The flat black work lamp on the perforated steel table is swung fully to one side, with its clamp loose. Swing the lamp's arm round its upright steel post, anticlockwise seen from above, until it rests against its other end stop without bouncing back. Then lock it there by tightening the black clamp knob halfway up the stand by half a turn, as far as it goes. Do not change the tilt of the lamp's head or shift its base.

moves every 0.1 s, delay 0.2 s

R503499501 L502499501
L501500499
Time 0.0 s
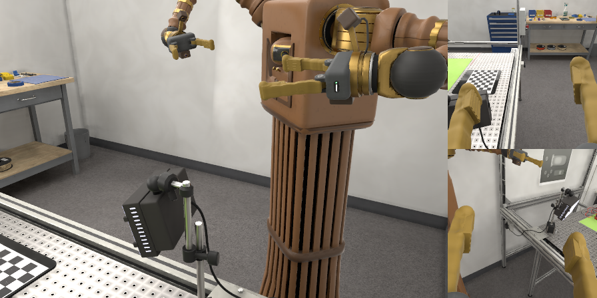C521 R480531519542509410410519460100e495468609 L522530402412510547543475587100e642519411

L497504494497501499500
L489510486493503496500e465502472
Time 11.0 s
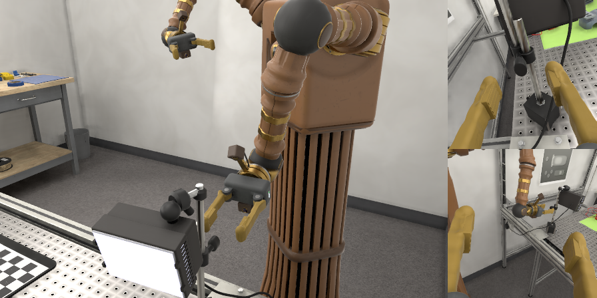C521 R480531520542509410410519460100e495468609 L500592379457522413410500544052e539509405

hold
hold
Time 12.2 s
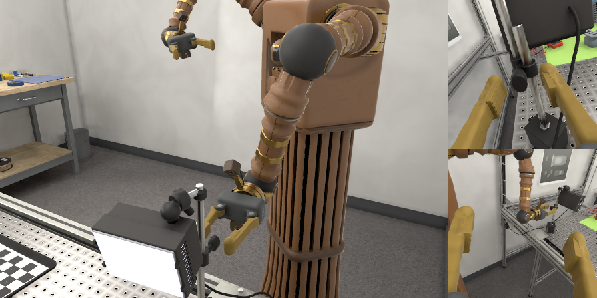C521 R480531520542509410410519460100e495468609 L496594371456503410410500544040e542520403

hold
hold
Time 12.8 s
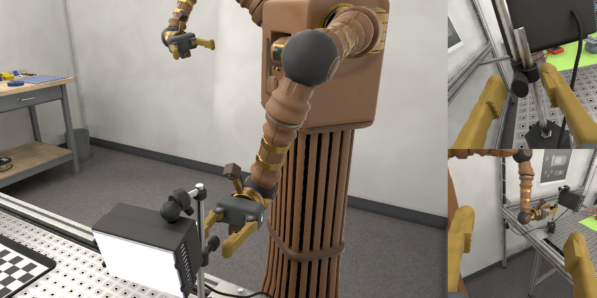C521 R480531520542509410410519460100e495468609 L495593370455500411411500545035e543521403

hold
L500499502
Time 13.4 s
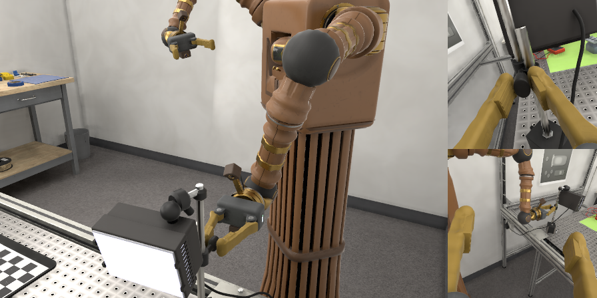C521 R481531519542509410410519460100e495468609 L496593370456500410410502544015e543521403

L500498502474500448500
L500498502471499441500
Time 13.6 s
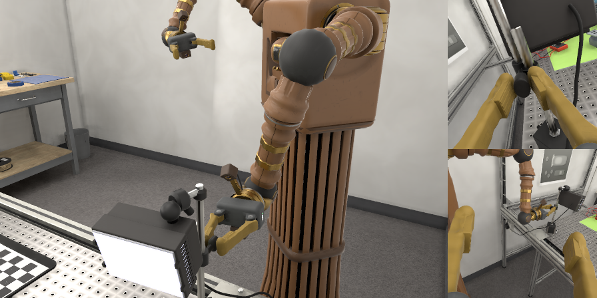C521 R481531519542509410410519460100e495468609 L496593370456500410413522543015e540521405

L500499502469500437500e462497534
L500499502468500436500
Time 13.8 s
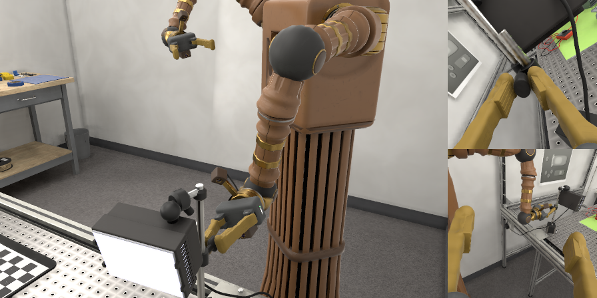C521 R481531519542509410410519460100e495468609 L496593370456500410425555537015e535519408

L500499502468500435500
L500499502468500435500
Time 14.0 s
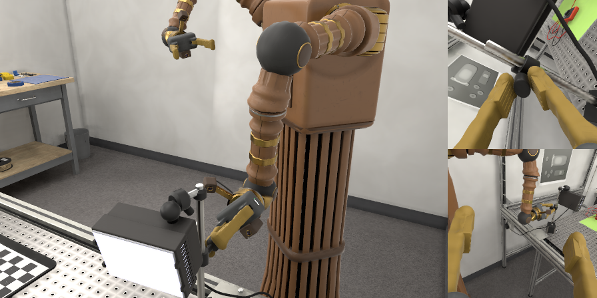C521 R481531520542509410410519460100e495468609 L496593369456500410451584524015e530518413

L500499502469500435500
L500499502469500436500e471507542
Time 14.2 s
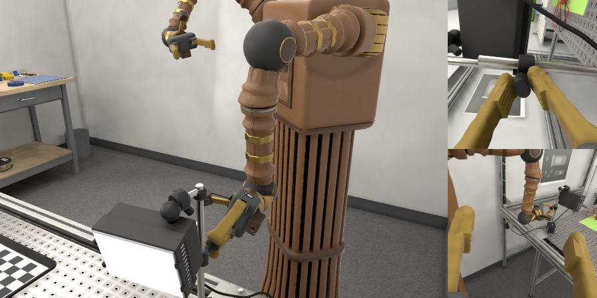C521 R481531520542509410410519460100e495468609 L496593369456500410485599507015e525517419

L500499502469500436500
L500499502469500435500
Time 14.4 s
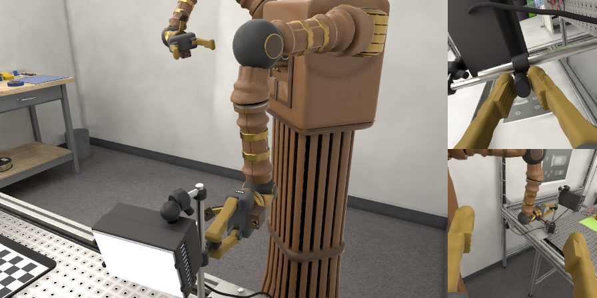C521 R481531520542509410410519460100e495468609 L496593369456500410521597489015e520518425

L500499502468500435500
L500499502470500438500
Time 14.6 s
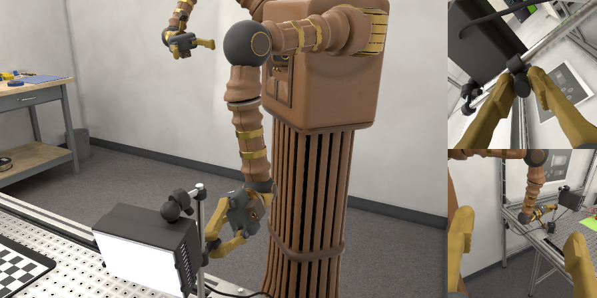C521 R481531520542509410410519460100e495468609 L496593369456500410554580473015e516519431

L500499502472500443500
L500499502476500450500
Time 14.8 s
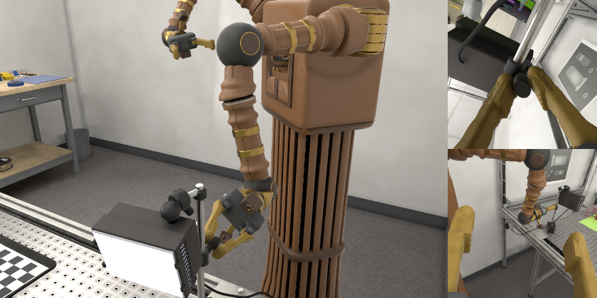C521 R481531520542509410410519460100e495468609 L496593369456500410578549462015e513520438

L500499502480500459500
L500499502486500471500
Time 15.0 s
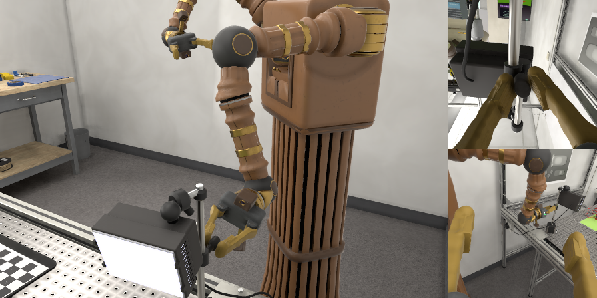C521 R481531520542509410410519460100e495468609 L496593369456500410588518457015e511522443

L500499502492500484500
L500499502496500493500
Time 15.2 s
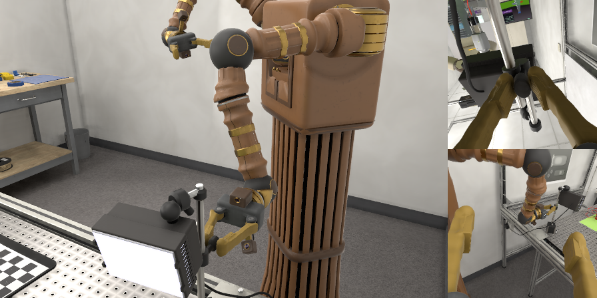C521 R481531520542509410410519460100e495468609 L496593369456500410590497456015e510523446

hold
hold
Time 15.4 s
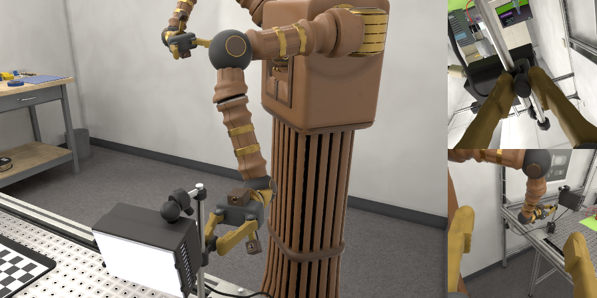C521 R480531519542509410410519460100e495468609 L496593369456500410589491456015e510523447

hold
L501499503499500499540
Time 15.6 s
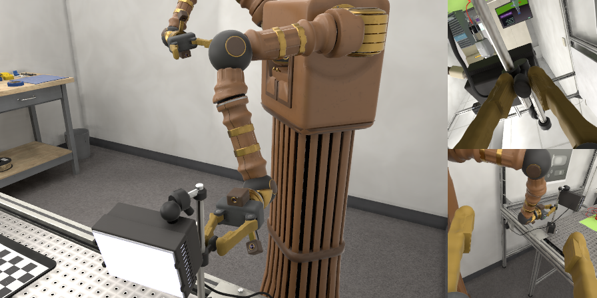C521 R481531519542509410410519460100e495468609 L496593369456500410589490456015e510523447

L501499504500500499540
L505498508502500498540
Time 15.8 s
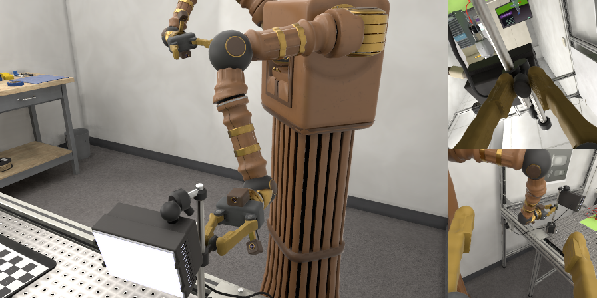C521 R481531519542509410410519460100e495468609 L496593370456500410589490456018e510523447

L509498513506500497540
L515495524512500494540e495474513
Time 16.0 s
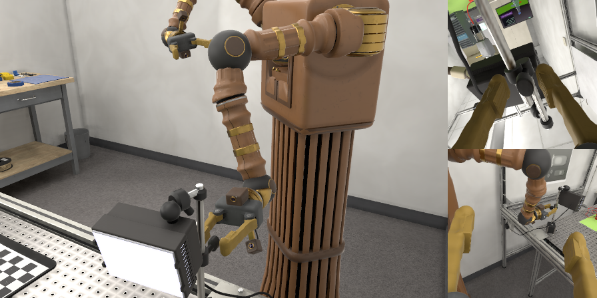C521 R480531520542509410410519460100e495468609 L495593371456501410589489456052e510523447

L518492534517500492528
L520484539520500490500
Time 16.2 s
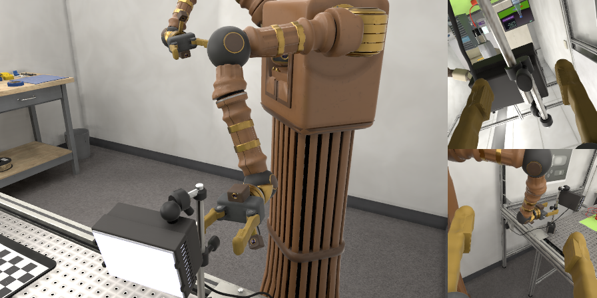C521 R480531519542509410410519460100e495468609 L497593374456507410589489456086e509519449

L521479538521500489500
L518477531519500491500
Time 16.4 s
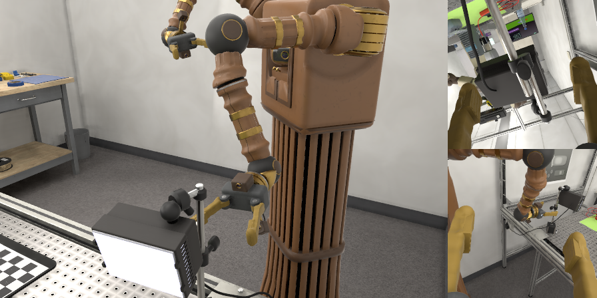C521 R480531520542509410410519460100e495468609 L500591380457519412588490454100e509511452

L515479523515499493500
L510485514509500495500
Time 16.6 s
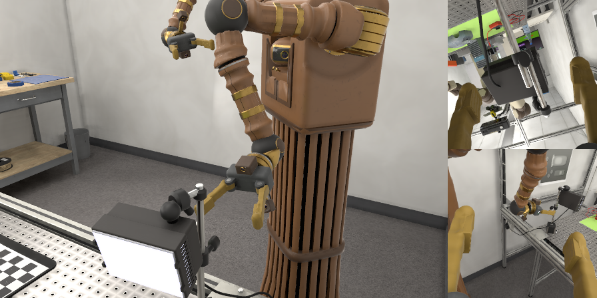C521 R480531520542509410410519460100e495468609 L503587386458532415588490453100e510499454

hold
L503497502501500499500
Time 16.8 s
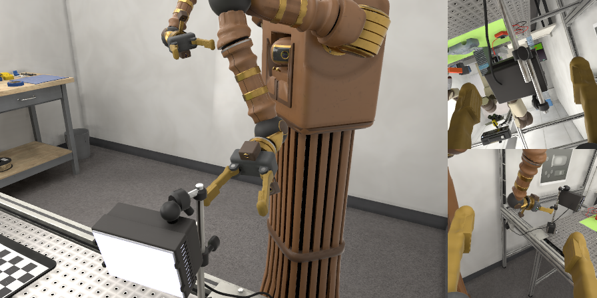C521 R480531520542509410410519460100e495468609 L505584389459539417587490452100e511492455

hold
hold
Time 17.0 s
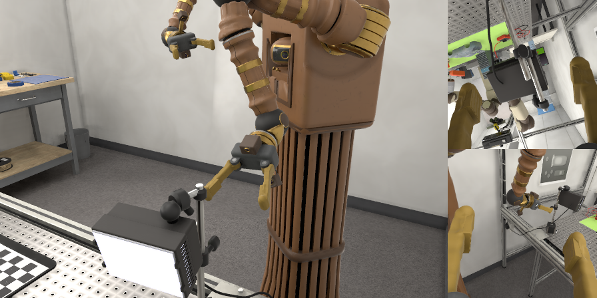C521 R480531520542509410410519460100e495468609 L505584390460541418587490452100e512491455

hold
hold
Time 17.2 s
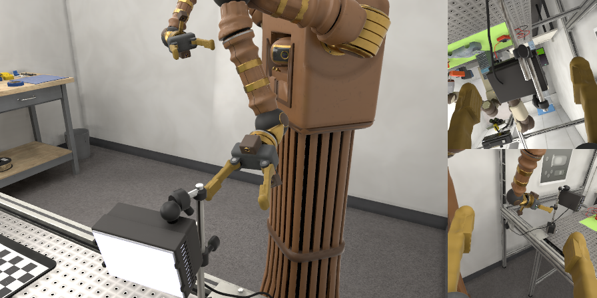C521 R480531520542509410410519460100e495468609 L505584389460541418587490452100e512491455

hold
hold
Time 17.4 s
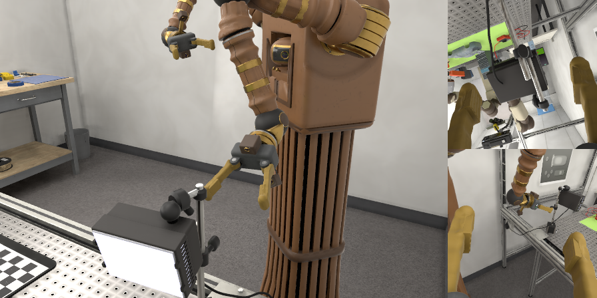C521 R480531520542509410410519460100e495468609 L505584390460540418587490452100e512491455

hold
hold
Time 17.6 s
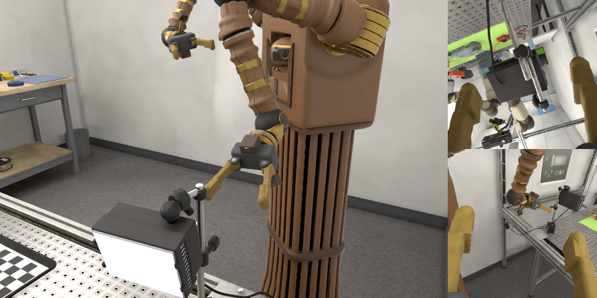C521 R480531520542509410410519460100e495468609 L505584390460540418587490452100e512491455

hold
hold
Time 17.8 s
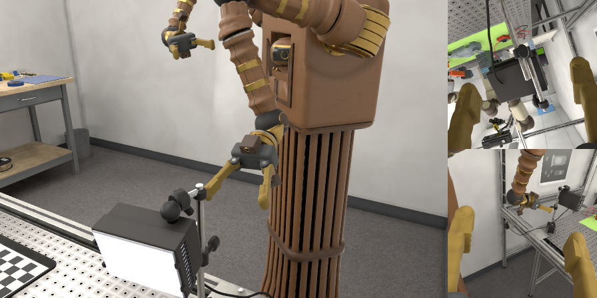C521 R480531520542509410410519460100e495468609 L505584390460540418587490452100e512491455

done
